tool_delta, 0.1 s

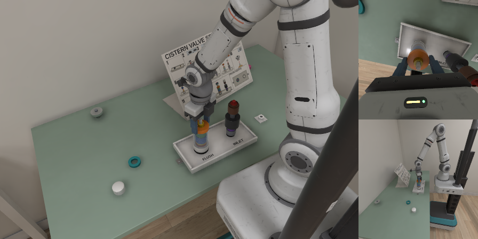R 31 680 653, 0 100 0, 67 0 75, 57. Base. Camera 1627, -5 70 71, 100 7 0

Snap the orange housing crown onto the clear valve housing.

R500500503500500500490 B500500500
